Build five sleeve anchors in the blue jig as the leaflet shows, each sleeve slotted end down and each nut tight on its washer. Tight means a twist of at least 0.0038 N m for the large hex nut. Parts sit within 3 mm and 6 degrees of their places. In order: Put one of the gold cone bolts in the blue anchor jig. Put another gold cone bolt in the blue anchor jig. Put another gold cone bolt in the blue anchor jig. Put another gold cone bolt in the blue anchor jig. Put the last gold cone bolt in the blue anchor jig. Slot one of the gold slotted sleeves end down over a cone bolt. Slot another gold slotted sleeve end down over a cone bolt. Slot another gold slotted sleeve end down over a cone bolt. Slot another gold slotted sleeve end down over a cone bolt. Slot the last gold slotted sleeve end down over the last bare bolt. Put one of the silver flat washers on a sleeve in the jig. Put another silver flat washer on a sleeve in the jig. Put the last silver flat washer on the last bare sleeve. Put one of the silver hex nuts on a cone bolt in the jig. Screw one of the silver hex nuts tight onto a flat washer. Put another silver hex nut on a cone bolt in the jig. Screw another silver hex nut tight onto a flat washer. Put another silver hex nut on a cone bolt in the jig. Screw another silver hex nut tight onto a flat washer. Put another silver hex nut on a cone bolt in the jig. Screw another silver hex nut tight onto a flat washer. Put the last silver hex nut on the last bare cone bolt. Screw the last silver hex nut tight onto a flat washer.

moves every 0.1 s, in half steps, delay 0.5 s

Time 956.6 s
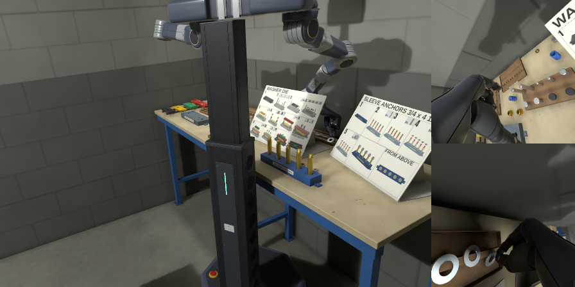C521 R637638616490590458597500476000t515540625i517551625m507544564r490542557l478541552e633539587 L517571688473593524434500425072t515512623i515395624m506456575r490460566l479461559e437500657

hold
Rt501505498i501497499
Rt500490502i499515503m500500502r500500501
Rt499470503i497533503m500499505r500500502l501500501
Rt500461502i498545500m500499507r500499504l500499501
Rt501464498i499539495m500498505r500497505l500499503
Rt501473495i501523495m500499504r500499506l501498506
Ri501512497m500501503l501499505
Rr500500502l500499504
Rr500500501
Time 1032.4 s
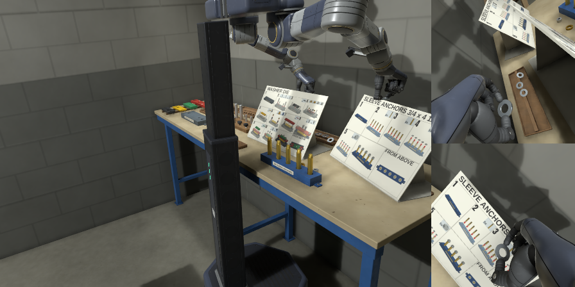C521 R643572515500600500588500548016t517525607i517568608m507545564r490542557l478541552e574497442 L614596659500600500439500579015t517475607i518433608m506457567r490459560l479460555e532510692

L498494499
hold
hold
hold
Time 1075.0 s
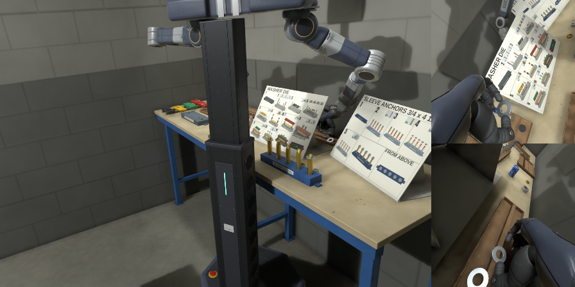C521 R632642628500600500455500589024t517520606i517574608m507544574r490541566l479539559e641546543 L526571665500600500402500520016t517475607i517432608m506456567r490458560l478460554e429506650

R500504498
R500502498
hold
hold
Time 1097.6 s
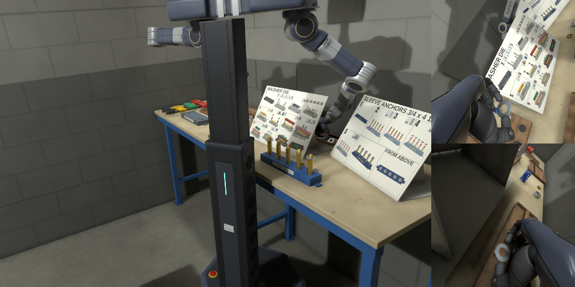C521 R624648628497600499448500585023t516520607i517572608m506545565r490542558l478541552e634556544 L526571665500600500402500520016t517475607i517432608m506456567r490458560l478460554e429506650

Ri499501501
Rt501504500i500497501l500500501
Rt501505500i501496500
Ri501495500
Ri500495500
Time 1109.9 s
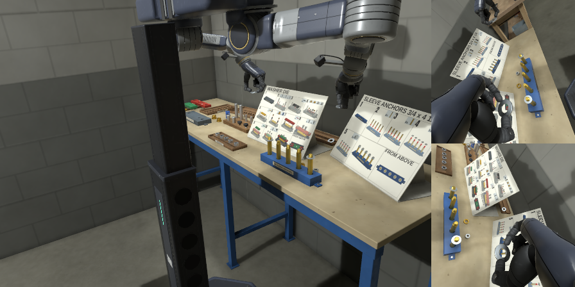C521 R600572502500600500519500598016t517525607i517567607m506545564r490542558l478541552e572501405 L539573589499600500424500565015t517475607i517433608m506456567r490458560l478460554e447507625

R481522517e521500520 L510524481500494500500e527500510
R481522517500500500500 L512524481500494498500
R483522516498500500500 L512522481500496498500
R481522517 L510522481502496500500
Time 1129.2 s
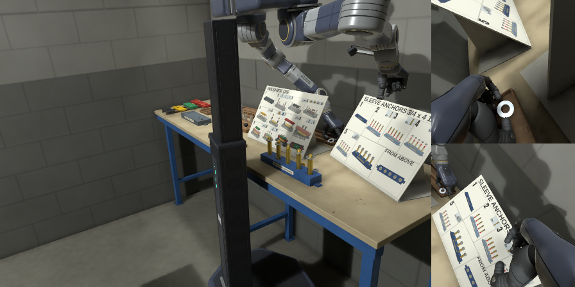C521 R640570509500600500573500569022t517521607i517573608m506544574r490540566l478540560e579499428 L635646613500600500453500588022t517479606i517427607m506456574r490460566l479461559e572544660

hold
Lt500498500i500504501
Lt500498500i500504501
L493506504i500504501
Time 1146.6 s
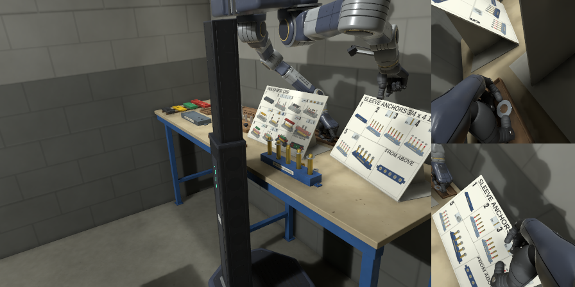C521 R640570510500600500573500569022t517521607i517573608m506544574r490540566l478540560e579499428 L630648618497600498460500592016t517475606i517432608m506455565r490458558l478459552e569545660

L498488499
L498490500
L498494500
hold
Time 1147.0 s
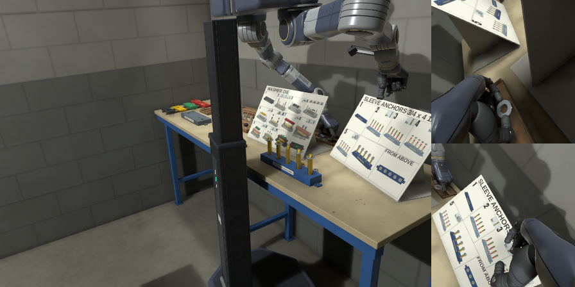C521 R640570510500600500573500569022t517521607i517573608m506544574r490540566l478540560e579499428 L630646618497600498460500591016t517475606i517432608m506455565r490458558l478459552e569544661

L498498499
hold
L498498500
hold
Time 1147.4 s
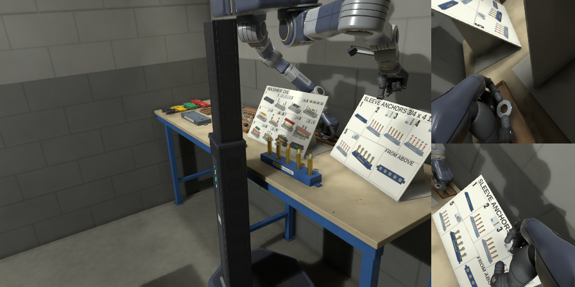C521 R640570510500600500573500569022t517521607i517573608m506544574r490540566l478540560e579499428 L630644618497600499460500592016t517475606i517432608m506455565r490458558l478459552e569543662

hold
L498496500
L500492502500498500500
L503486503502496500500
L503480503501496498500e504480509
L505474503500494498500
L506470507500494498500
L505470505501494498500
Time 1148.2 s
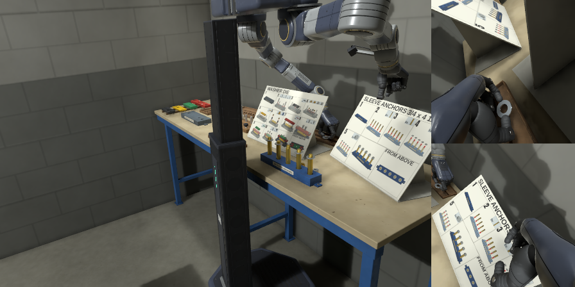C521 R640570510500600500573500569022t517521607i517573608m506544574r490540566l478540560e579499428 L630644618497600498460500592016t517475606i517432608m506455565r490458558l478459552e569543662

L507470504501494498500
L507470504500494498500
L507470504500492498500
L505468505502494500500
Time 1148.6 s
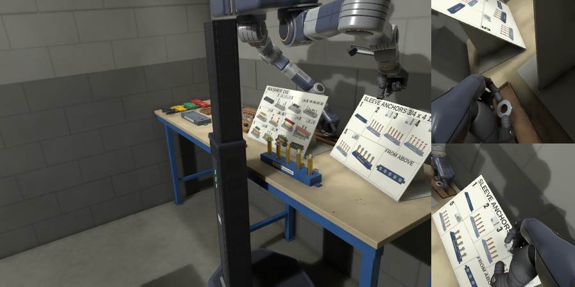C521 R640570510500600500573500569022t517521607i517573608m506544574r490540566l478540560e579499428 L632639619498600499456500590016t517475606i517432608m506455565r490458558l478459552e569538665

L503470503502496500500e508470508
L500482502
L498494499
hold
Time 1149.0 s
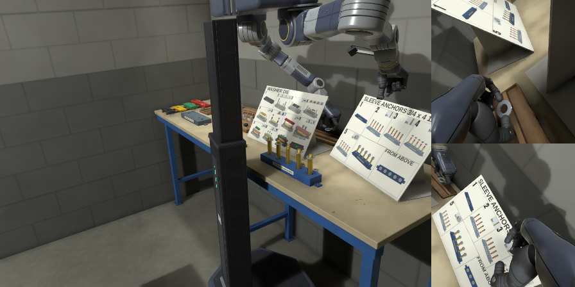C521 R640570510500600500573500569022t517521607i517573608m506544574r490540566l478540560e579499428 L634632620500600499452500588016t517475606i517432608m506455565r490458558l478459552e568533668

hold
L500484500
L500470502
L500464502
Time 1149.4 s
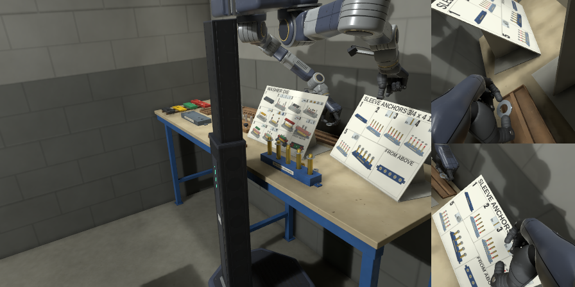C521 R640570510500600500573500569022t517521607i517573608m506544574r490540566l478540560e579499428 L635627621500600500449500586016t517475606i517432608m506455565r490458558l478459552e569528669

L500464500
L498464500e501470506
L498464500
L498464500
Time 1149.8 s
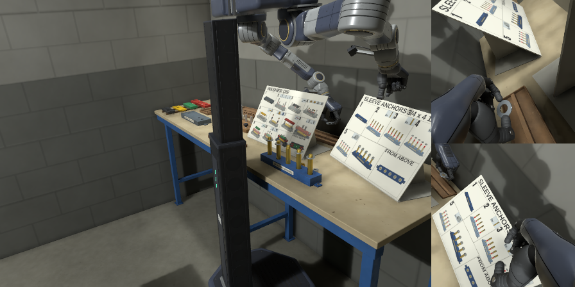C521 R640570510500600500573500569022t517521607i517573608m506544574r490540566l478540560e579499428 L635624621500600500449500586016t517475606i517432608m506455565r490458558l478459552e568526670

L498464500
L496464499e499470504
L494464499
L492464500
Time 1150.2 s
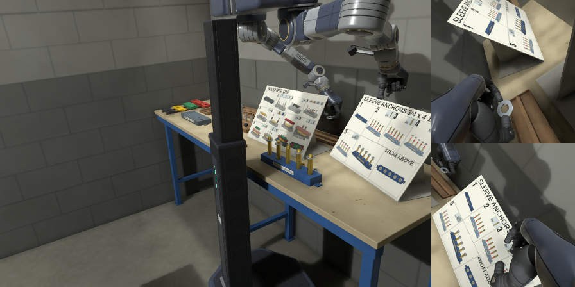C521 R640569510500600500573500569022t517521607i517573608m506544574r490540566l478540560e579499428 L635617621500600500449500586016t517475606i517432608m506455565r490458558l478459552e568521671

L492468500
L494480499
hold
hold
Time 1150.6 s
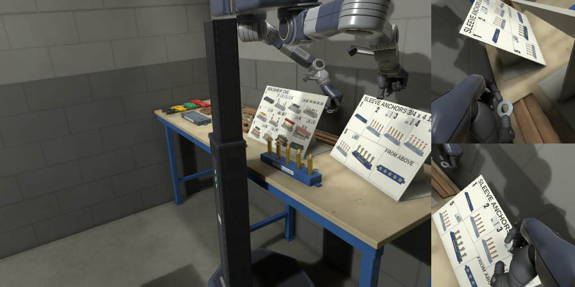C521 R640569510500600500573500569022t517521607i517573608m506544574r490540566l478540560e579499428 L635609621500600500449500586016t517475606i517432608m506455565r490458558l478459552e568515673

hold
hold
Le484530504
Le468556505
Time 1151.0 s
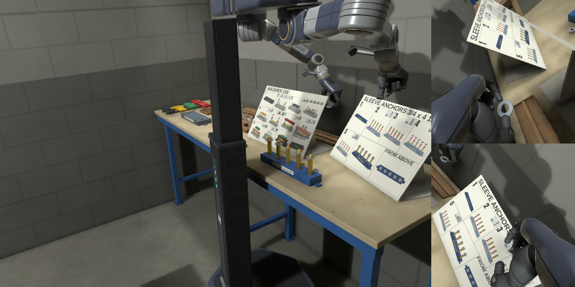C521 R640570510500600500573500569022t517521607i517573608m506544574r490540566l478540560e579499428 L634604621500600500449500586016t517475606i517432608m506455565r490458558l478459552e566510674

Le466562502
Le469562497
Le470566493
Le471568488
Le473570482
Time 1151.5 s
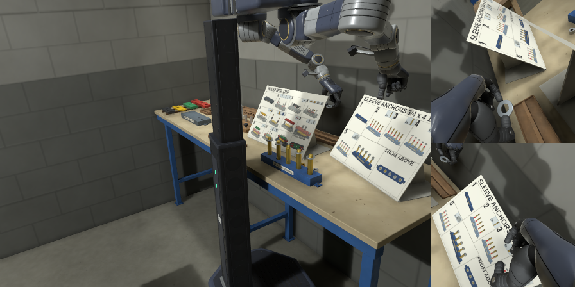C521 R640570510500600500573500569022t517521607i517573608m506544574r490540566l478540560e579499428 L634604621500600500449500586016t517475606i517433608m506455565r490458558l478459552e565512674

Le476572475
L496492499e480560476
L494478499
L492466500
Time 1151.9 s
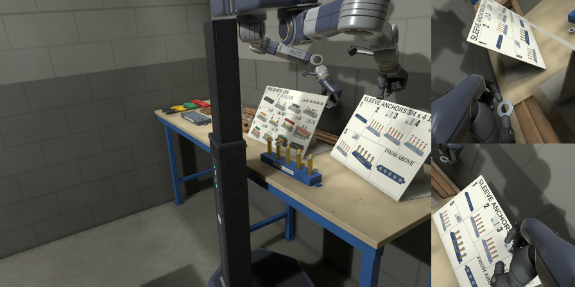C521 R640570510500600500573500569022t517521607i517573608m506544574r490540566l478540560e579499428 L634604621500600500449500586016t517475606i518433608m506455565r490458558l478459552e557526674

L492464500
L489464498500498500500
L489464496
L487464497500498500500
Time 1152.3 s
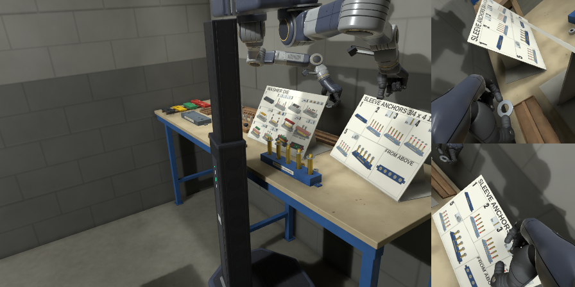C521 R640570510500600500573500569022t517521607i517573608m506544574r490540566l478540560e579499428 L633603621500600500449500586016t517475606i518433608m506455565r490458558l478459552e551541669

L485466497500496500500
L483468498t499498499i501505497r500499499
L483468498498496500500
L485466499498496500500
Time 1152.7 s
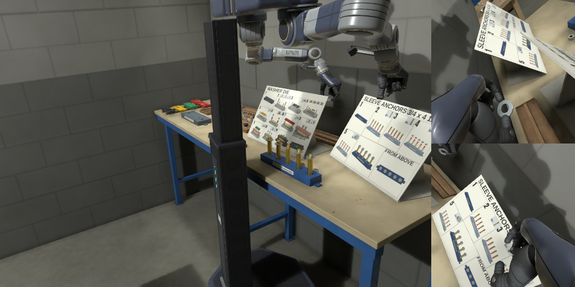C521 R640570510500600500573500569022t517521607i517573608m506544574r490540566l478540560e579499428 L632595621500600500448500586016t517475606i518433608m506455565r490458558l478459552e549539671

L485466499500496500500
L485468497500496500500
L485468497500496500500
L485468497500496500500
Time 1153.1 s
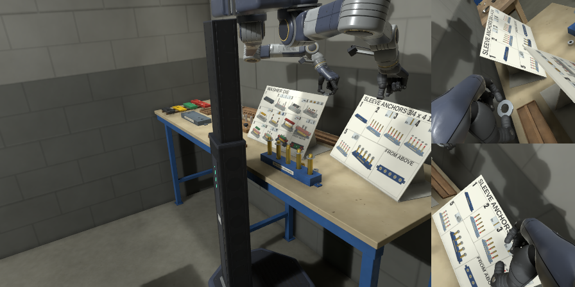C521 R640570510500600500573500569022t517521607i517573608m506544574r490540566l478540560e579499428 L629588620500600500447500584016t517475607i518433608m506455565r490458558l478459552e546536672

L485468497500496500500
L485470499500496500500e491480506
L485474499
L487480499500498500500
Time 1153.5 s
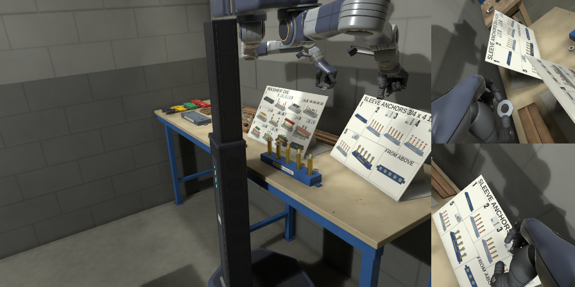C521 R640570510500600500573500569022t517521607i517573608m506544574r490540566l478540560e579499428 L626580620500600500444500583016t517475607i518433607m506455565r490458557l478459552e543534674

L491486498
L496492499
hold
L498498500
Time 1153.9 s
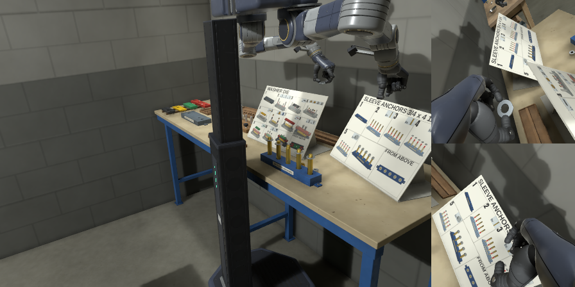C521 R640569510500600500573500569022t517521607i517573608m506544574r490540566l478540560e579499428 L623574620500600500441500581016t517475607i518433607m506455565r490458557l478459552e541530675

hold
hold
B498501501
B490503505
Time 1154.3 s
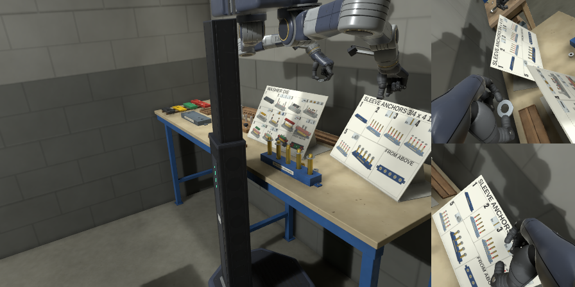C521 R640570510500600500573500569022t517521607i517573608m506544574r490540566l478540560e579499428 L622571619500600500441500580016t517475607i518433607m506455565r490458557l478459552e540529675

B479505510
B468507516
B459510521
B451512524
B444513527
B440514529
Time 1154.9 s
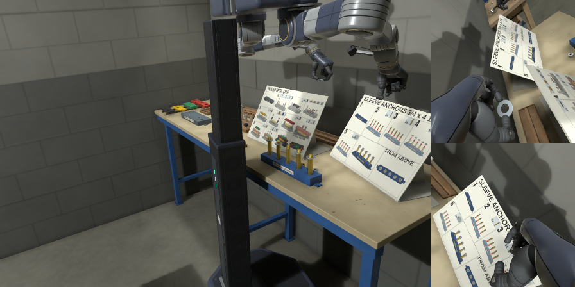C521 R639570510499600500572501569022t517521607i517573608m506544574r490540566l478540560e578499429 L621571620500600500440500580016t517475607i518433607m506455565r490458557l478459552e537529676

B438514531
B438514531
B439514530
B443514528
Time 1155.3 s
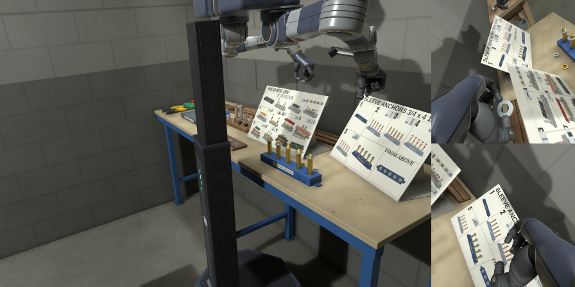C521 R622569516500600500568500573022t517521607i517573608m506544574r490540566l478540560e566499431 L597571625500600500435500576016t517475607i518433607m506455565r490458557l478459552e511528675

B448512526
B455510522
B464509518
B474507513
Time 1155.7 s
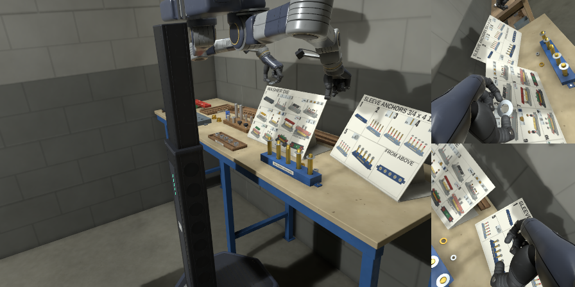C521 R597569525500600500561500580022t517521607i517573608m506544574r490540566l478540560e550499434 L561571630500600500428500570016t517475607i518433607m506455565r490458557l478459552e471529672

B485504508
hold
hold
hold
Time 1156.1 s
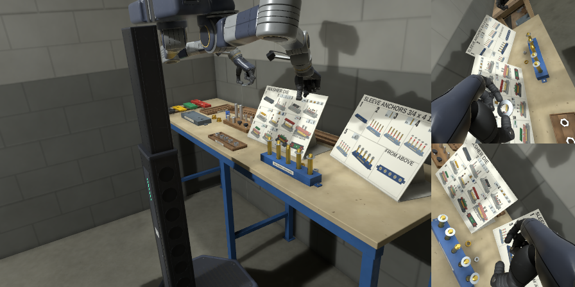C521 R573569529500600500554500584022t517521607i517573608m506544574r490540566l478540560e535499436 L530571632501600500423500564016t517475607i518433607m506455565r490458557l478459552e438529666

hold
hold
hold
hold
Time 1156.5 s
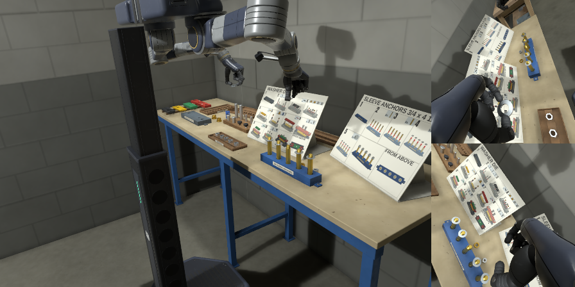C521 R566569531500600500552500586022t517521607i517573608m506544574r490540566l478540560e530499436 L520571632501600500421500562016t517475607i518433607m506455565r490458557l478459552e427529664

hold
hold
hold
L499500496
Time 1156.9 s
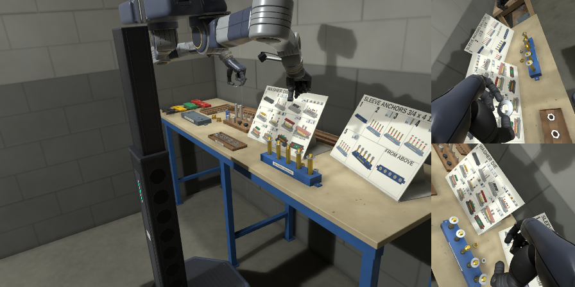C521 R567570531500600500552500586022t517521607i517573608m506544574r490540566l478540560e530499436 L521571632500600500421500562016t517475607i518433607m506455565r490458557l478459552e427529664

L500502492
L503504487
L506506482
L509508477500498500500
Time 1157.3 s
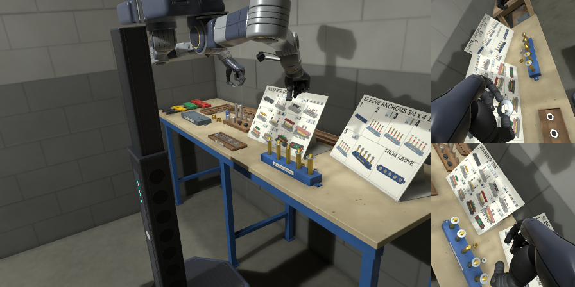C521 R567569531500600500552500586022t517521607i517573608m506544574r490540566l478540560e530499436 L521571632500600500421500562016t517475607i518433607m506455565r490458557l478459552e427529664

L512512473i500504499
L515514468498500500500
L516514463498500500500
L516514463500498500500e532502505
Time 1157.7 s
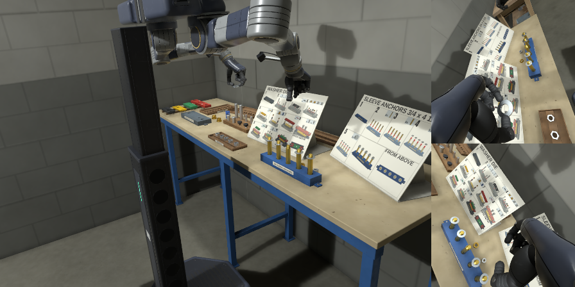C521 R567569531500600500552500586022t517521607i517573608m506544574r490540566l478540560e530499436 L522572630500600500421500562016t517475607i518433607m506455565r490458557l478459552e429529664

L518514463500498500500
L518516463
L518516463498498500500
L517516465
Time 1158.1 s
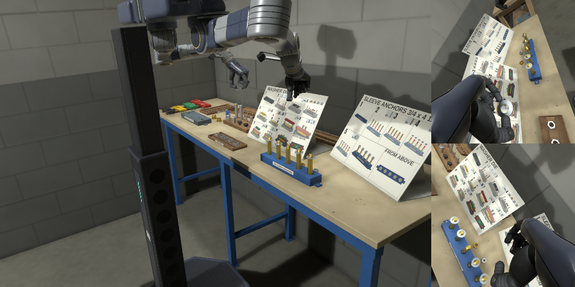C521 R567570531500600500552500586022t517521607i517573608m506544574r490540566l478540560e530499436 L525575625500600499421500561016t517475607i517433608m506455565r490458557l478459552e432531664

L517516465500498500500
L517516465500498500500e536504498
L517514465
L517514465498498500500
